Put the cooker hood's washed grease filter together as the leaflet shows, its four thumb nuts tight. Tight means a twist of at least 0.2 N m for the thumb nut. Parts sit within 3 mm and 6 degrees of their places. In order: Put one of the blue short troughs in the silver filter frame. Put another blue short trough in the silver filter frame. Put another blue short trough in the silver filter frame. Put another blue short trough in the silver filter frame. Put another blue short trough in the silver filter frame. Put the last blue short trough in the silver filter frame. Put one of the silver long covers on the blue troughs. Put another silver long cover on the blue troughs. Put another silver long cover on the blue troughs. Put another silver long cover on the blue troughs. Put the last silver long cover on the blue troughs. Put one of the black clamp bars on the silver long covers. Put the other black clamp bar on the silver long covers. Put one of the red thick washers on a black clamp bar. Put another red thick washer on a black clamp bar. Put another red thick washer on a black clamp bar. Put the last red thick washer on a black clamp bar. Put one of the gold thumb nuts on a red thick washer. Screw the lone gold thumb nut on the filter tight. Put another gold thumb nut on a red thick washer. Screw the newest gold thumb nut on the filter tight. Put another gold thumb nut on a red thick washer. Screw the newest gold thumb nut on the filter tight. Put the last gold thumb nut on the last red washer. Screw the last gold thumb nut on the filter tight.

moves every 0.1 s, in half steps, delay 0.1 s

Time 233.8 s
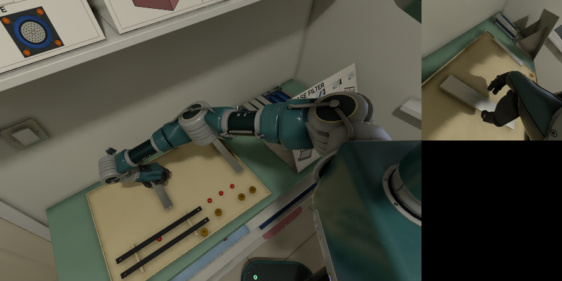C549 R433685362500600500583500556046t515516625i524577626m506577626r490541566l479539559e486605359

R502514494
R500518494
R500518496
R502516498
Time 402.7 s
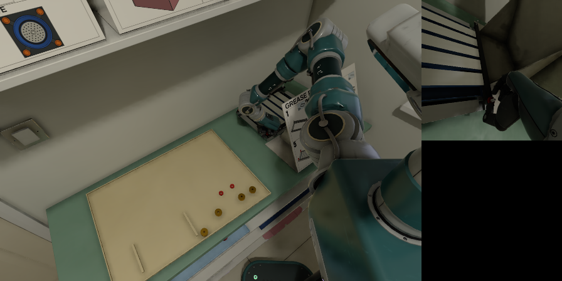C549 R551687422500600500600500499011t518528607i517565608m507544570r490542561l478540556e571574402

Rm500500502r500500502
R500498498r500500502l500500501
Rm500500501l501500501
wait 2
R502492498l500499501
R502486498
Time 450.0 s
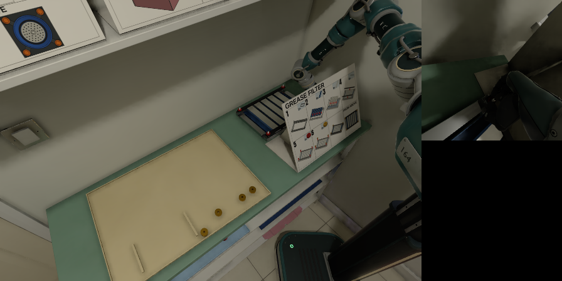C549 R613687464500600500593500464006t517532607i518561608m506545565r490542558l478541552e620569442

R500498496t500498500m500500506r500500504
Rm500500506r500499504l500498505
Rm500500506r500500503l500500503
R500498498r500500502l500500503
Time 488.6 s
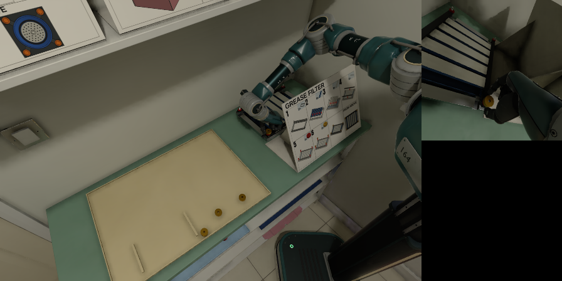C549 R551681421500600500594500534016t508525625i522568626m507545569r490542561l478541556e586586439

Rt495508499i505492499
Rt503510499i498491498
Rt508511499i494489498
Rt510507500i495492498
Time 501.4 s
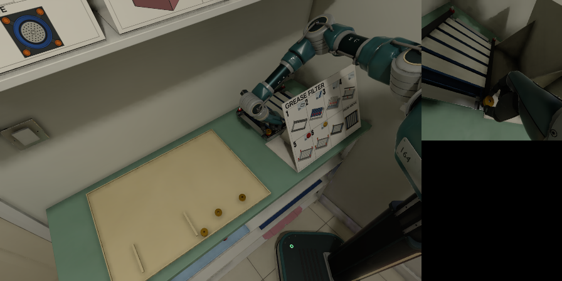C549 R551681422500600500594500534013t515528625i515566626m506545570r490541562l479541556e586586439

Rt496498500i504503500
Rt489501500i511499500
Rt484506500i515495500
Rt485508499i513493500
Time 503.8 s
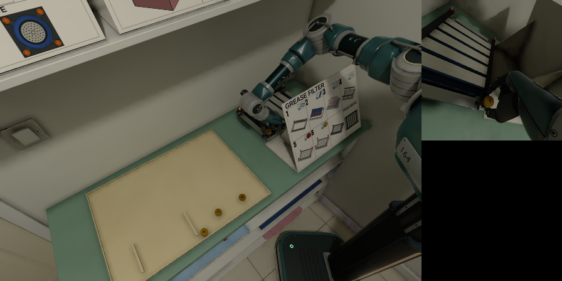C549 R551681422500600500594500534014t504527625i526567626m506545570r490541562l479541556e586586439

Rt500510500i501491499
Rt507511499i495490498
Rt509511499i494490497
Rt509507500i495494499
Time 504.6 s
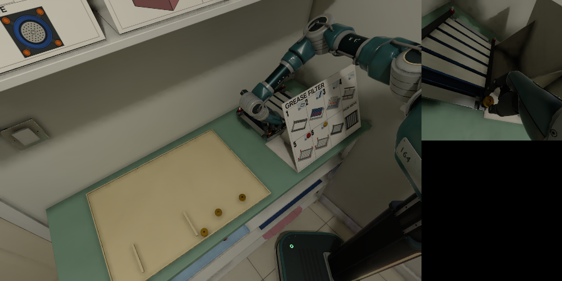C549 R551681422500600500594500534005t503532625i526560626m506545570r490541562l479541556e586586439

Rt512508497i493495497
Rt511510498i494494498
Rt510511497i495493498
Rt508511497
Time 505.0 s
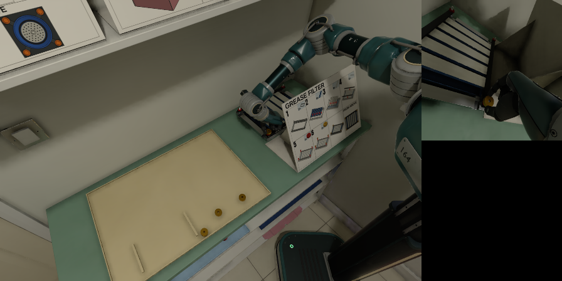C549 R551681421500600500594500534011t512529625i518564625m506545570r490541562l479541556e586586439

Rt504499499i498503500
Rt502496499i499506500
Rt500496500
Rt494498500i505503500
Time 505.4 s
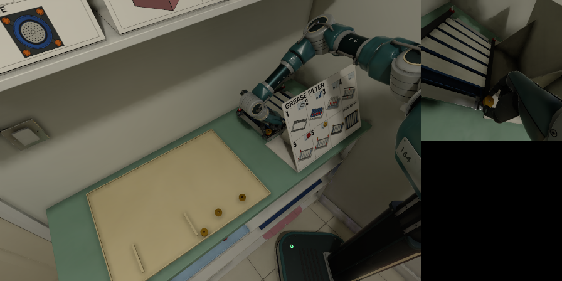C549 R551681422500600500594500534015t516526624i515568625m506545570r490541562l479541556e586586439

Rt487502500i512498500
Rt484507500i516494500
Rt488509500i512492500
Rt496509500i504492500
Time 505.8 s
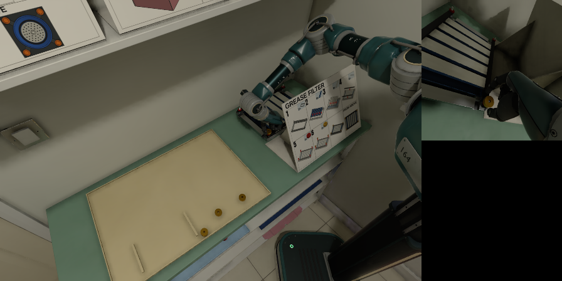C549 R551681422500600500594500534012t501528625i529566626m506545570r490541562l479541556e586586439

Rt504510500i497490499
Rt509511499i494489497
Rt509507500i495493498
Rt509506500
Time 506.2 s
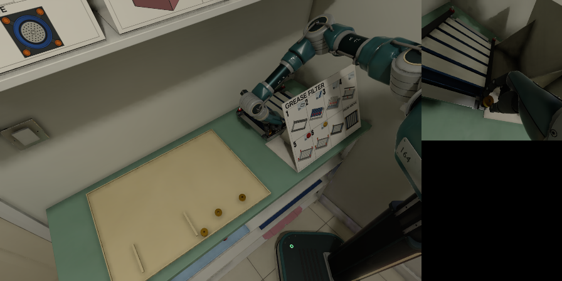C549 R551681421500600500594500534000t501536625i529557625m506545570r490541562l479541556e586586439

Rt509505499i495496498
Rt510505499i494496498
Rt512506498i494496497
Rt512507498i494496498
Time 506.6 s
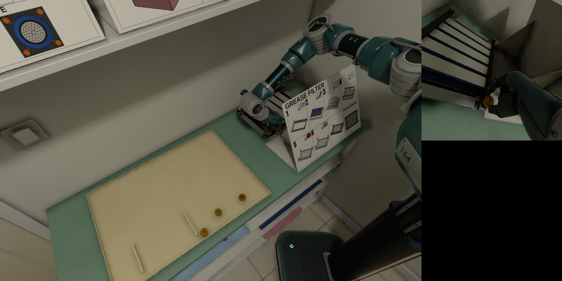C549 R551681422500600500594500534005t503532625i525560625m506545570r490541562l479541556e586586439

Rt512508498i494495498
Rt511509497i494494498
Rt510510497
Rt505500500i497502500
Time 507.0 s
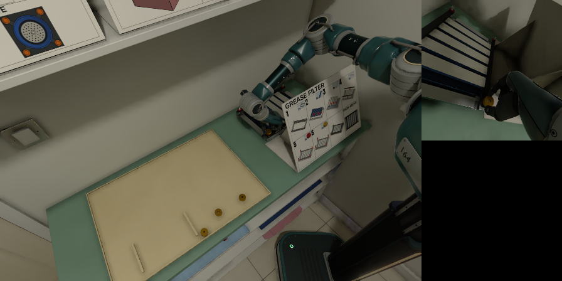C549 R551681421500600500594500534010t512529625i517564625m506545570r490541562l479541556e586586439

Rt503497500i498505500
Rt502496500i499506500
Rt498497500i503504500
Rt490500500i510500500
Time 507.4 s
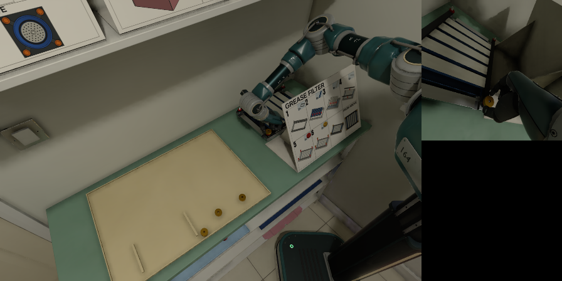C549 R551681422500600500594500534016t516526625i515569625m506545570r490541562l479541556e586586439

R502500496t484505500i514495500
Rt484508499i514492500
Rt492509499i507492499
Rt501510500i500491499
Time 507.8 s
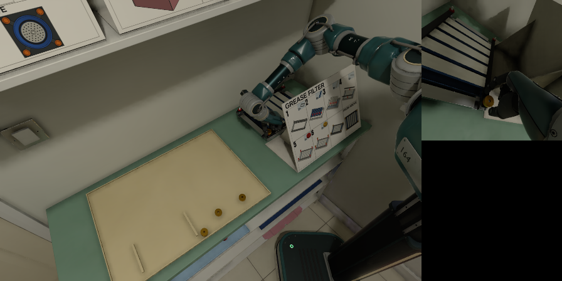C549 R551681421500600500594500534009t499530625i531564626m506545570r490541562l479541556e586586439

Rt508511500i495490498
Rt509510499i494491498
Rt509506500i495495499
Rt509505499
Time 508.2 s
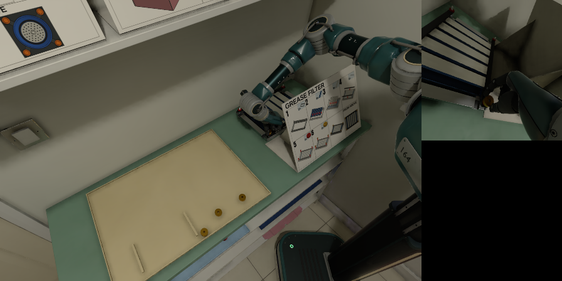C549 R551681421500600500594500534001t501536625i529558625m506545570r490541562l479541556e586586439

Rt510505499i495495498
Rt511505498i494495497
Rt512506498i493495497
Rt513507498i494495497
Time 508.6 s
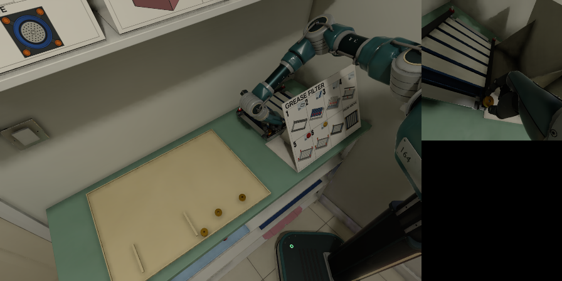C549 R551681421500600500594500534006t504532625i524561625m506545570r490541562l479541556e586586439

Rt512509498i494494498
Rt511510498
hold
Rt504499500i498503500
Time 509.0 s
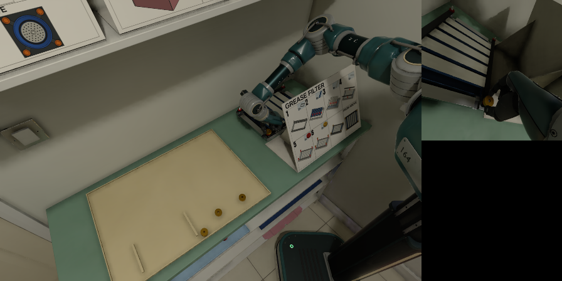C549 R551681421500600500594500534011t513529625i516565626m506545570r490541562l479541556e586586439

Rt502496500i498505500
Rt500496500i500505500
Rt493498500i506502500
Rt486503500i513497500
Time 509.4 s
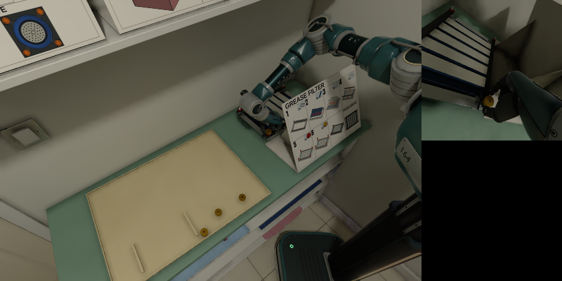C549 R551681421500600500594500534017t515525625i515570626m506545570r490541562l479541556e586586439

Rt483507499i515493500
Rt489509499i511492500
Rt498509499i503492499
Rt506510500i496490498
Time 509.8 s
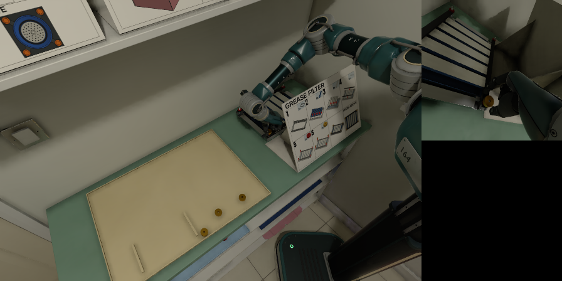C549 R551681421500600500594500534007t498532625i532563626m506545570r490541562l479541556e586586439

Rt509510499i494490497
Rt509507500i495494498
Rt509506500
Rt510505499i495495498
Rt511505499i494495498
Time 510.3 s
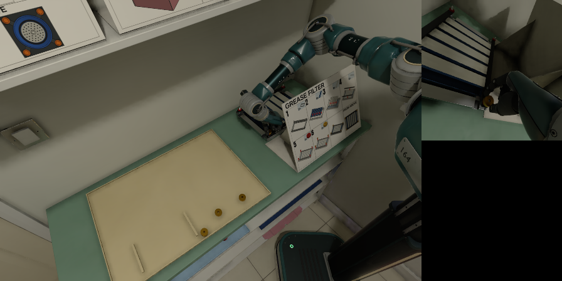C549 R551681421500600500594500534002t501535625i528559625m506545570r490541562l479541556e586586439

Rt512506498i493495497
Rt512507498i493495498
Rt513508498i494494498
Ri495493498
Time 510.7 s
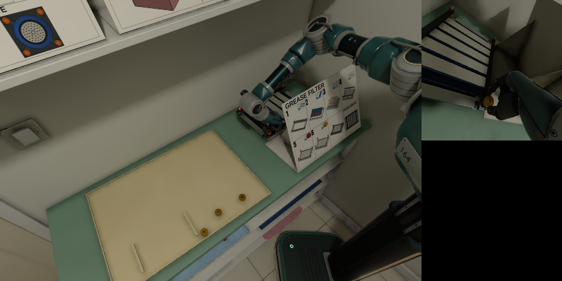C549 R551681421500600500594500534009t506530625i522563625m506545570r490541562l479541556e586586439

Rt510511497
Rt505500500i497502500
Rt503497500i498505500
Rt501496500i498505500
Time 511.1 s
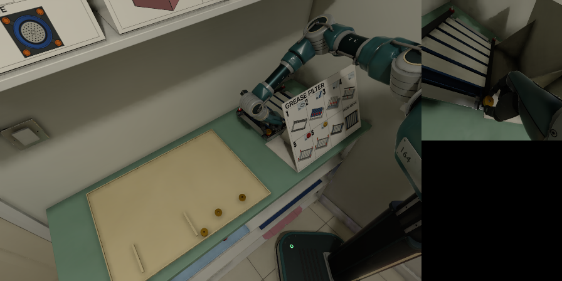C549 R551681421500600500594500534012t515528625i516565626m506545570r490541562l479541556e586586439

Rt496497500i504503500
Rt489501500i511499500
Rt484506500i515495500
Rt485509499i513492500
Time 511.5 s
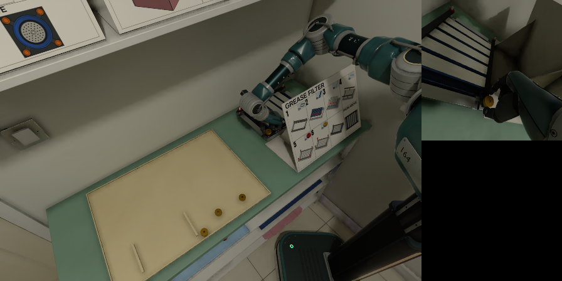C549 R551681421500600500594500534017t511525625i520569626m506545570r490541562l479541556e586586439

Rt494509499i506492499
Rt503510499i499491498
Rt508511500i494490498
Rt510507500
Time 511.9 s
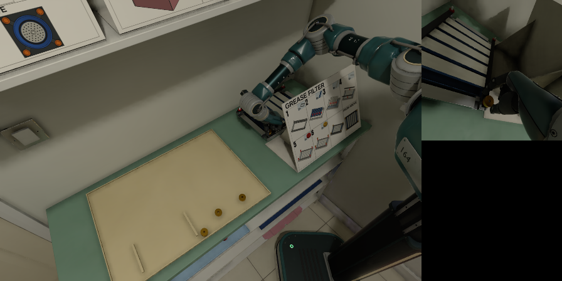C549 R551681421500600500594500534003t499534625i531560625m506545570r490541562l479541556e586586439

Ri495494499
Rt509505500i495495498
Rt510505499i494495498
Rt511506498i494495497
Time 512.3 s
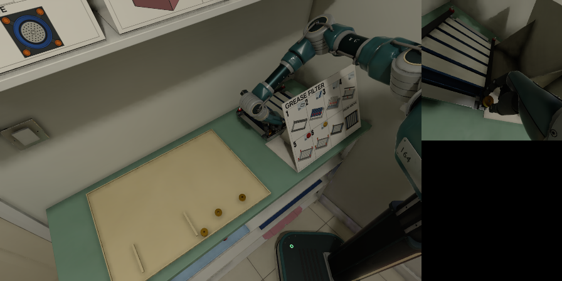C549 R551681421500600500594500534003t501534625i527559626m506545570r490541562l479541556e586586439

Rt513507498i494495497
Rt513508497i494494497
Rt512509497i494493497
Rt510510497i495492498
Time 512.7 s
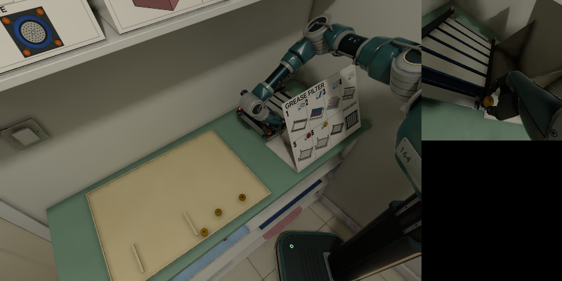C549 R551681421500600500594500534009t508530625i521564626m506545570r490541562l479541556e586586439

Rt505500500i496501500
Rt503498500i498504500
Rt502496500i499505500
Rt499497500i502504500
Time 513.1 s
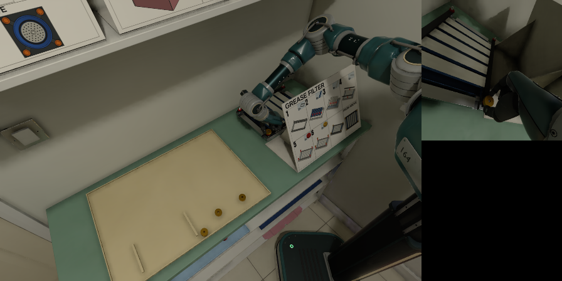C549 R551681421500600500594500534013t515527625i515566626m506545570r490541562l479541556e586586439

Rt491499500i508501500
Rt485504500i514496500
Rt484508500i515493500
Rt491509500i509492500
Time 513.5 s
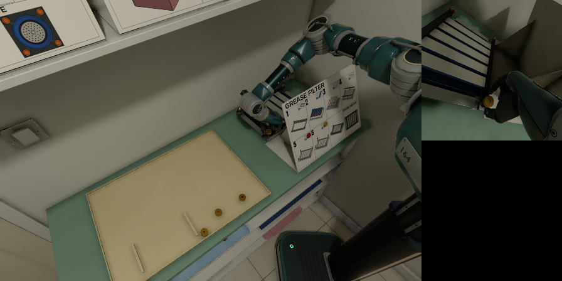C549 R551681421500600500594500534016t507525625i523569626m506545570r490541562l479541556e586586439

Rt500510500i501491499
Rt507511500i495490498
Rt509511499i494490497
Rt509507500i496494498
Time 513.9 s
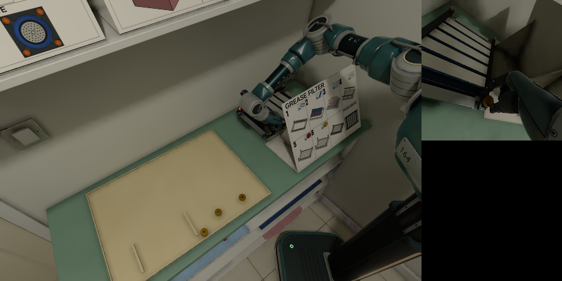C549 R551681421500600500594500534002t500535625i530558625m506545570r490541562l479541556e586586439

Rt509506499i496495498
Rt510505499i495495498
Rt511505499i494495498
Rt512506498i493495497
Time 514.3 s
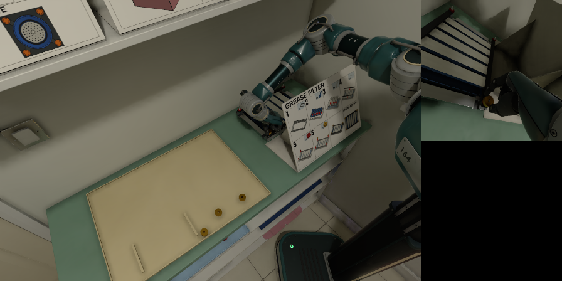C549 R551681421500600500594500534003t502534625i527560625m506545570r490541562l479541556e586586439

Rt512507498i493495498
Rt512509497i493494497
Rt511510497i495492498
Rt509511497i497492498
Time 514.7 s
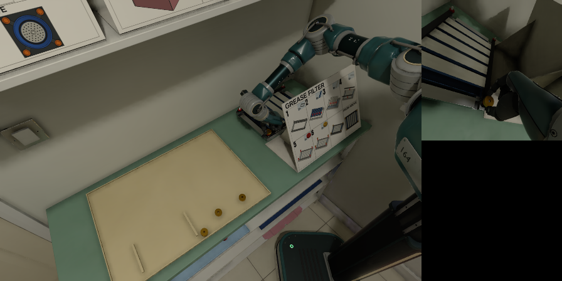C549 R551681421500600500594500534010t509529625i519564626m506545570r490541562l479541556e586586439

Rt504499500i498502500
Rt503496500i499505500
Rt500496500i500505500
Rt494498500i505503500
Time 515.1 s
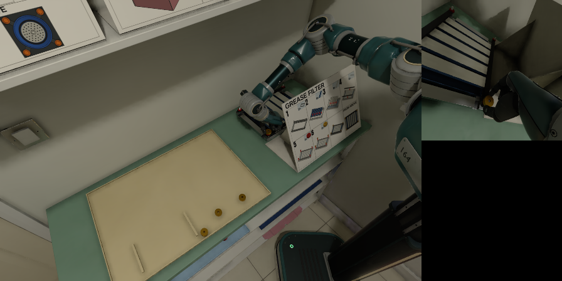C549 R551681421500600500594500534014t516527625i515567626m506545570r490541562l479541556e586586439

Rt487502500i512498500
R502500498t484507500i515494500
Rt488509500i512492500
Rt496509499i504492499
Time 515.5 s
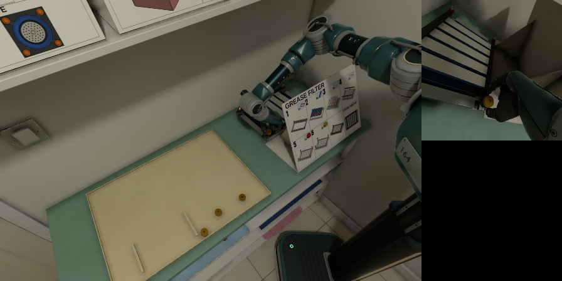C549 R551681421500600500594500534014t504527625i526567626m506545570r490541562l479541556e586586439

Rt504510499i497490498
Rt508511499i494489497
Rt509507500i495493498
Rt509506500
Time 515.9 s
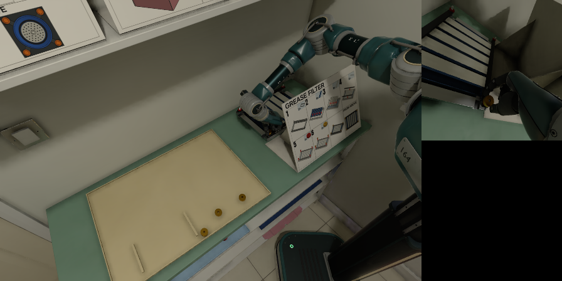C549 R551681421500600500594500534001t500535625i529558625m506545570r490541562l479541556e586586439

Rt509506499i495495498
Rt510506499i494495498
Rt512506499i494496498
Rt513507498i493495498
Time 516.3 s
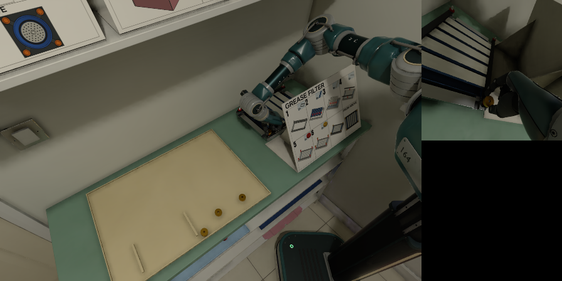C549 R551681421500600500594500534005t503532625i525561625m506545570r490541562l479541556e586586439

Rt513508498i493494498
Rt512509497i494493497
Rt510511497
Rt505500500i497502500
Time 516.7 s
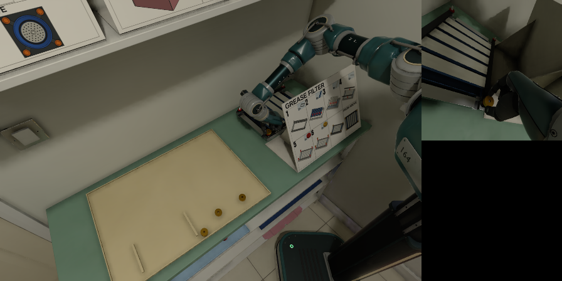C549 R551681421500600500594500534011t512528625i517564626m506545570r490541562l479541556e586586439

Rt503497499i498504500
Rt502496499i499505500
Rt498497500i503504500
Rt490500500i509501500
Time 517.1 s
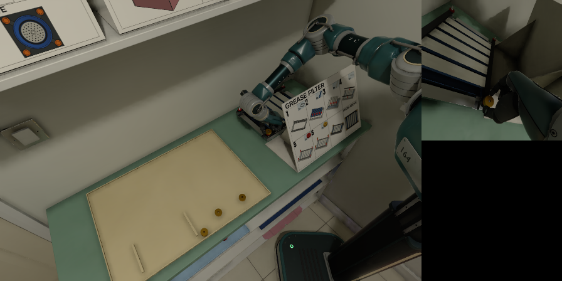C549 R551681421500600500594500534016t516525624i515569625m506545570r490541562l479541556e586586439

Rt484505500i514496500
Rt484509500i514492500
Rt492509500i508491500
Rt501510500i500491499
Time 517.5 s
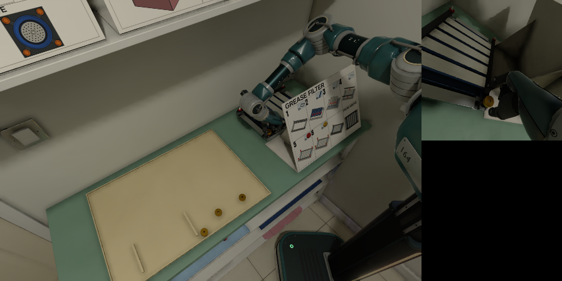C549 R551681421500600500594500534010t498530625i531564626m506545570r490541562l479541556e586586439

Rt508511500i494490498
Rt509510499i494491497
Rt509506500i495494498
Rt510505499i496495498
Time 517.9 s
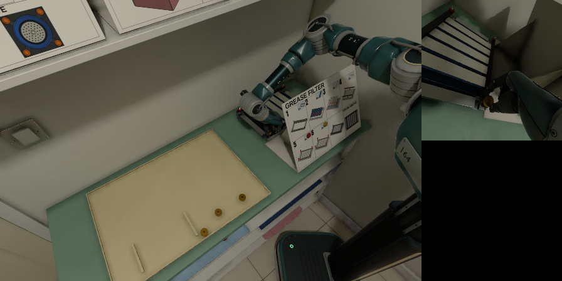C549 R551681421500600500594500534001t500535625i529559625m506545570r490541562l479541556e586586439

Rt510505499i495495498
Rt511506499i494495498
Rt512507498i493495497
Rt513508498i494495498
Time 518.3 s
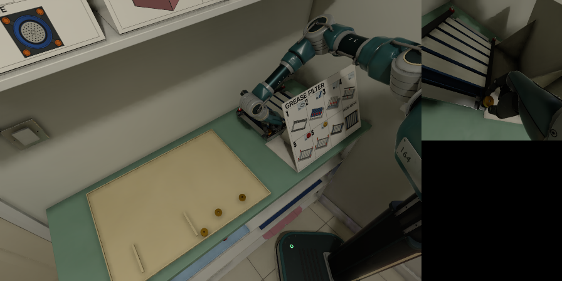C549 R551681421500600500594500534006t504532625i524561626m506545570r490541562l479541556e586586439

Rt513509497i494493497
Rt511510497
Rt509511497
Rt504499500i498503500
